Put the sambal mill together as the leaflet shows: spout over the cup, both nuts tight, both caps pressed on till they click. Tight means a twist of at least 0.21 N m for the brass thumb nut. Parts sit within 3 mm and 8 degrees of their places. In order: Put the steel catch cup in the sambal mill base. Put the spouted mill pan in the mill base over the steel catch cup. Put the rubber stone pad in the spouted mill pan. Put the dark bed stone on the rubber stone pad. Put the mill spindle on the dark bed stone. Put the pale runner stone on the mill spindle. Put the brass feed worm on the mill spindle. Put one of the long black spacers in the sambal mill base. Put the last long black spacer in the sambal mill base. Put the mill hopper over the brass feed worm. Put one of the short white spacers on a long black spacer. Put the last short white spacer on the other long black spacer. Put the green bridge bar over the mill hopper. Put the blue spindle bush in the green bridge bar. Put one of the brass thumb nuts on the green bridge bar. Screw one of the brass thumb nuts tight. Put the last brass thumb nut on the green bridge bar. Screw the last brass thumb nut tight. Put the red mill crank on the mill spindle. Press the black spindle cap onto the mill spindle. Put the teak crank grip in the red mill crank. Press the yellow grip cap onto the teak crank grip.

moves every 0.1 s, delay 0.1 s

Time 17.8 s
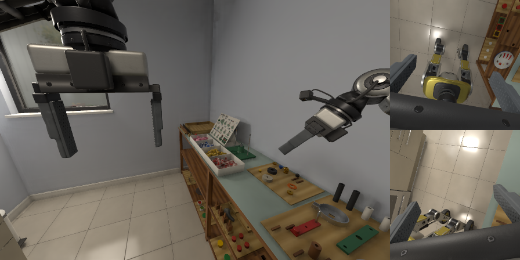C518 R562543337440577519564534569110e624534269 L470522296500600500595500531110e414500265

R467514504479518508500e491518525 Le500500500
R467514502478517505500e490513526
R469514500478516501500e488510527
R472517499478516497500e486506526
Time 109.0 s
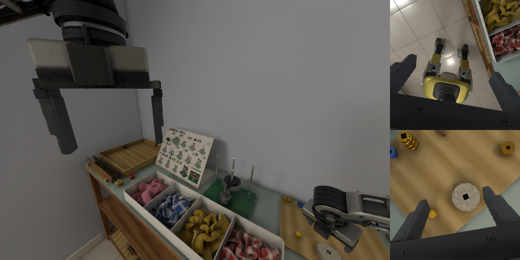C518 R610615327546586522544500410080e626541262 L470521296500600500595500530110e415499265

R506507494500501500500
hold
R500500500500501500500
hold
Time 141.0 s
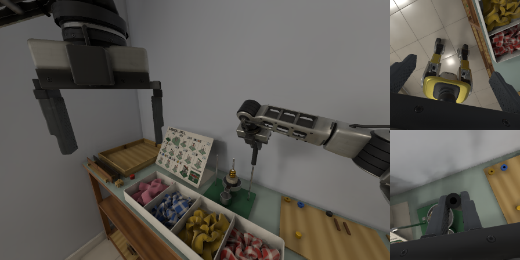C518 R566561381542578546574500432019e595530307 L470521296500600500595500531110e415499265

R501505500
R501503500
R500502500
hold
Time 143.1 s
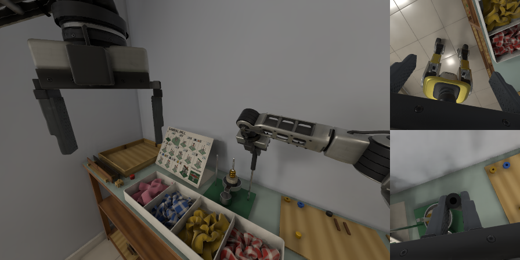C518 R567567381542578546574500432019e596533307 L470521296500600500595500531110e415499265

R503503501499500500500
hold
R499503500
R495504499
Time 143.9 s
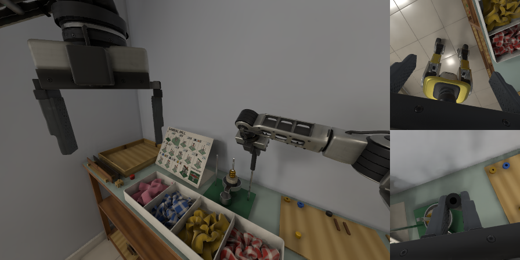C518 R566567381543578546574500432019e595533308 L470521296500600500595500531110e415499265

hold
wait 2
R501505500
R501503501
R501503503
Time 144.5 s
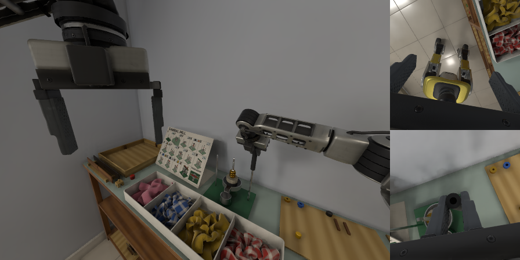C518 R566567381542578546574500433019e596533307 L470521296500600500595500530110e415499265

R501503504
hold
R500504502
R501504498
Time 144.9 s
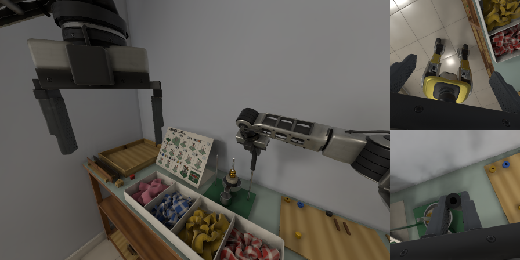C518 R566567382542579545574499432019e595533308 L470521296500600500595500531110e415499265

R502504495
hold
R501502498
R500501500
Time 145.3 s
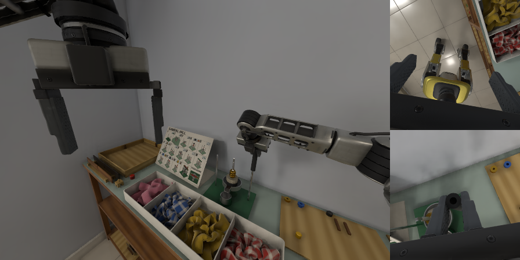C518 R567568381541578547574501433019e597533306 L470521296500600500595500531110e415499265

R500502502
hold
hold
hold
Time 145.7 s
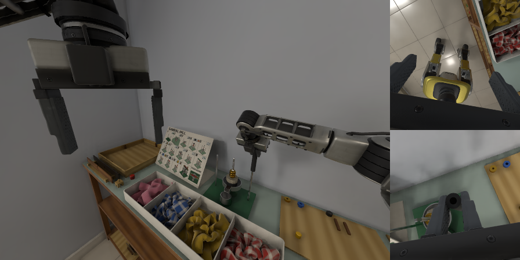C518 R567569381542579545574500432019e596534307 L470521296500600500595500530110e415499265

R500509500
R500520500
R500530500
R500535500
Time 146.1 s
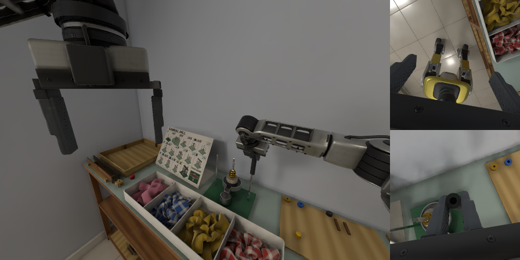C518 R567575381542579546574500432019e596535307 L470521296500600500595500530110e415499265

R500540500e501511500
R500542500e499511501
R499543500e497514502
R499542500e498514501
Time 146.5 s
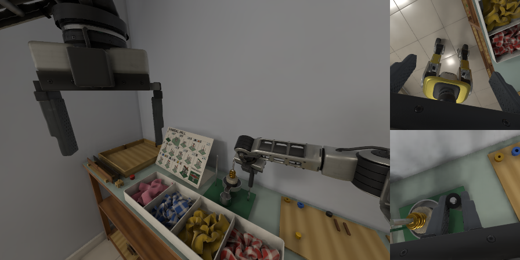C518 R567593381542579545574500432019e596540307 L470521296500600500595500531110e414499265

R500536500e496512502
R500529500e496511502
R500523500e498506501
R500517500e498506501
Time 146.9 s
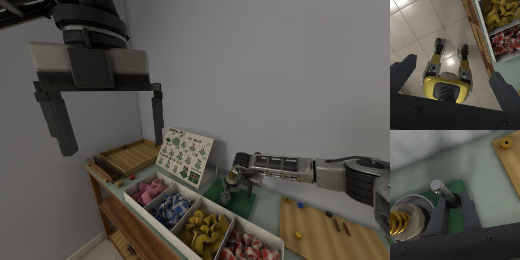C518 R567609381542579546574500432019e594546308 L470521296500600500595500531110e414499265

R500510500
R500508500
R500505500
hold
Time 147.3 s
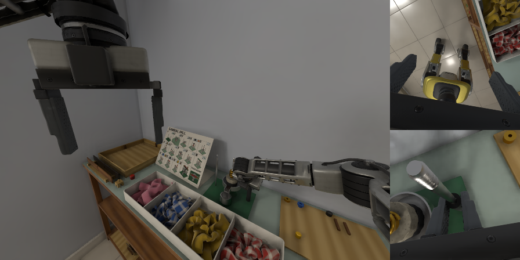C518 R567613382542579546574500432019e593548309 L470521296500600500595500530110e415499265

hold
R500502500500500500517
hold
hold
hold
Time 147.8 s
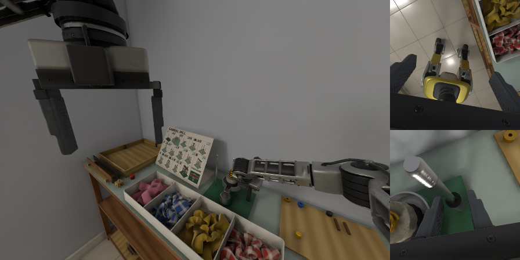C518 R567613381542578546574500432036e593548309 L470521296500600500595500531110e415499265

R500493500
R500482500
R500469500
R499458500500502500500
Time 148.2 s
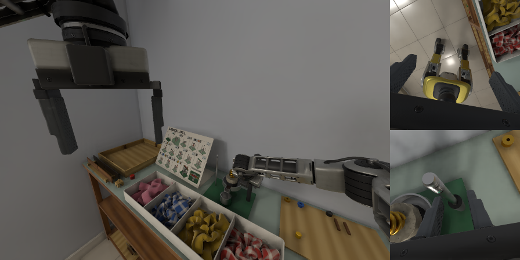C518 R567608381542578546574500432036e594547308 L470521296500600500595500531110e415499265

R500452500500504500500
R500449500500505500500
R500448499499506500505e496479502
R500448499499506500500
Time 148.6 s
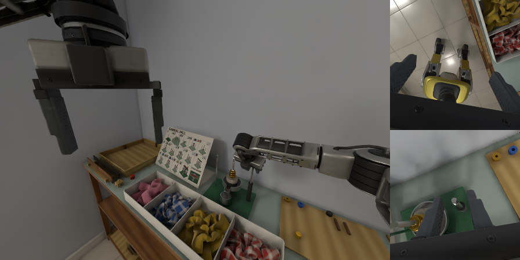C518 R567586381544579543570500428037e595540308 L470521296500600500595500531110e415499265

R510460496500506500497
R528482489500506500500
R542499483500506500500
R547508480500506500500
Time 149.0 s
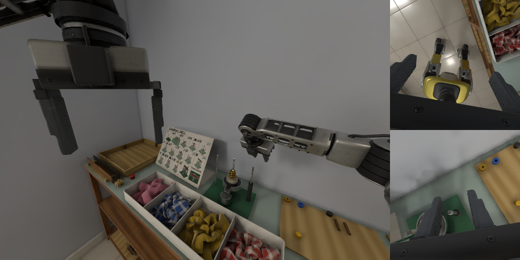C518 R575572378548579539563500422038e597534306 L470521296500600500595500530110e415499265

R547511479500505500500
R547511478500505500500
R548510479500506500500
R548510480500506500500
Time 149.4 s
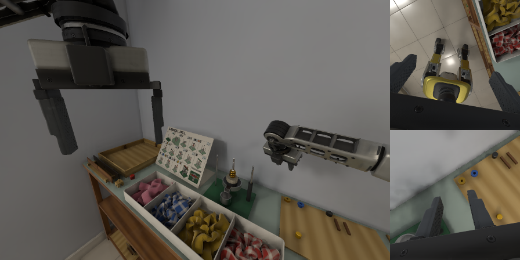C518 R596577369551579535556501417038e610538294 L470521296500600500595500530110e415499265

R547510479500506500500
R547510479500506500500
R547510480500505499500
R547510479500505499500
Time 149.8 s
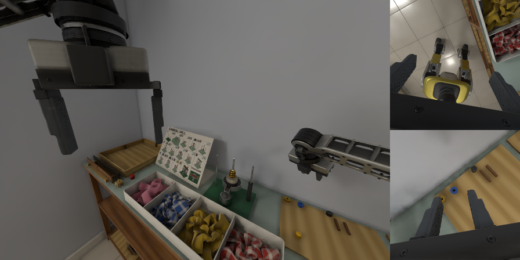C518 R617581360554579530548501412038e619540281 L470521296500600500595500531110e415499265

R547510478499506500500
R547510479500506500500
R547510480500506500500
R547510479500506500500e504504478
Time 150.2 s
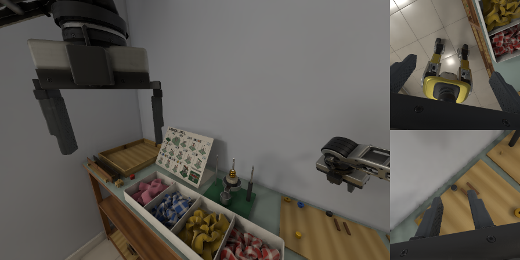C518 R638586351556579525541500409038e624541268 L470521296500600500595500531110e415499265

R547510479500505500500e503504480
R547510479500505500500e503503482
R547511479500506500500e502502486
R546512479500506500500e501503488
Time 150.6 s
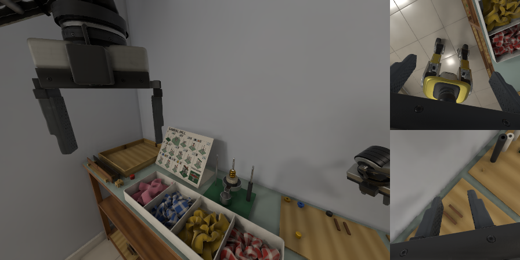C518 R659590341558579520533500405038e626543259 L470521296500600500595500530110e415499265

R546511480500506500500
R547511480500506500500
R546510480500505499500
R544509480500505499500
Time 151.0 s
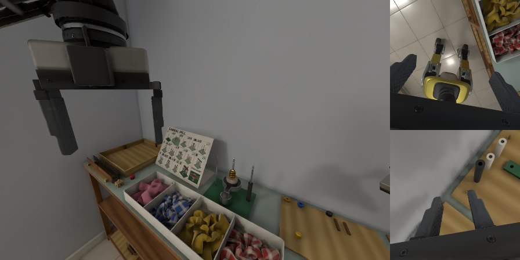C518 R681596333559579514524500403038e627543256 L470521296500600500595500531110e415499265

R539507482500505500500
R530505486500503500500
R522504490500502500500
R516504493500502499500
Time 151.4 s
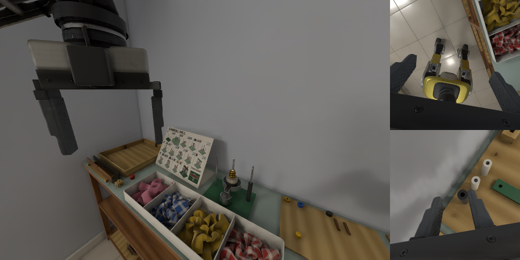C518 R696599325560579511518500402038e627543258 L470521296500600500595500531110e414499265

R510502496
hold
R501500500
hold
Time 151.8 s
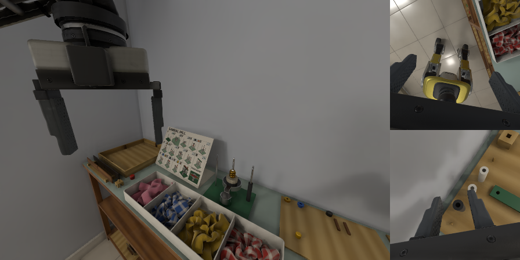C518 R700600324561579510517500401038e626543260 L470521296500600500595500531110e415499265

hold
R500511500
R500521500
R500524501
R500523501501501501500
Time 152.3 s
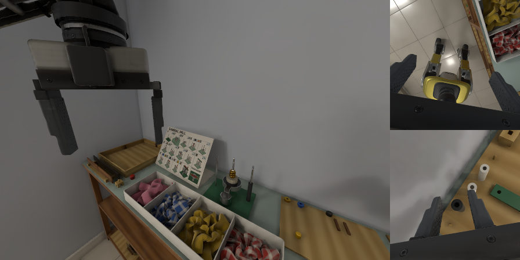C518 R700604324561579510517500401038e626543262 L470521296500600500595500530110e415499265

R500519501
R500514500500500500500
R499509500
R500506499
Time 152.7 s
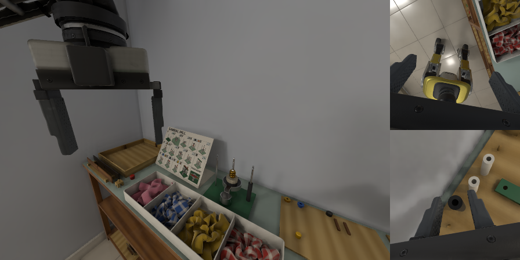C518 R700613324561579510516500401038e625544266 L470521296500600500595500530110e415499265

R500504499
hold
hold
hold
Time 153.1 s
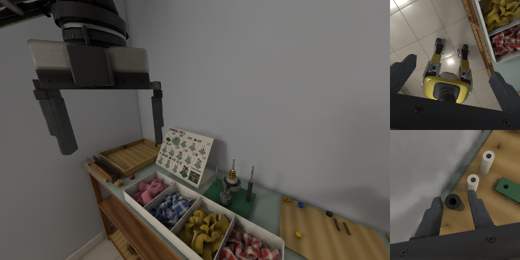C518 R700615324561579510516500401038e625544267 L470521296500600500595500531110e415499265

R500500501500500500462
hold
R500500500
hold
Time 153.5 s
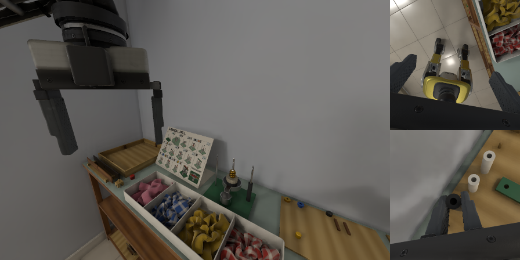C518 R700615324561579510516500401019e625544267 L470521296500600500595500531110e415499265

R500493500
R500481500
R494471502500498500500e505502482
R484466507500496500500e505503476
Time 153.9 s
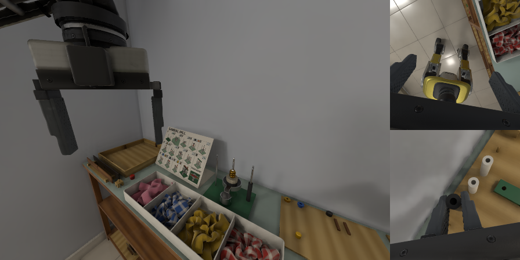C518 R700609324561579510516500401019e625543265 L470521296500600500595500531110e415499265

R473467512500494500500
R462474517500492500500
R455481520500492500500
R453484522500492500500
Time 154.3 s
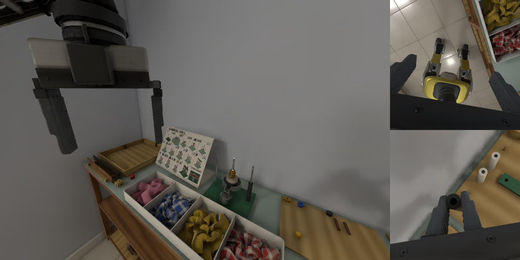C518 R686596330559579517526500404019e627544255 L470521296500600500595500530110e415499265

R452485522500491500500
R452485521500491500500
R452484521499492500500
R451484522499492501500e498501511
